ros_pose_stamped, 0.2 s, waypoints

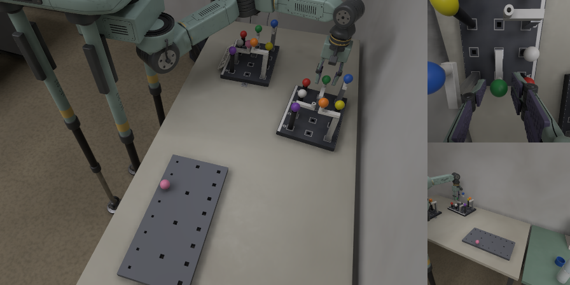R 787 151 125, 0 0 -100, -99 12 0, 44. Base. Camera 667 -814 876, -19 60 -78, 96 28 -1
pose: {position: {x: 0.7871, y: 0.1505, z: 0.1251}, orientation: {x: 0.665, y: -0.747, z: -0.002, w: 0.001}}
gripper: {position: 0.0441}
base: {forward: 0.0000, left: 0.0000, turn_left: 0.000}

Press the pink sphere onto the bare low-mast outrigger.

pose: {position: {x: 0.7872, y: 0.1507, z: 0.1260}, orientation: {x: 0.664, y: -0.747, z: -0.001, w: 0.001}}
base: {forward: 0.0000, left: -0.0001, turn_left: 0.000}
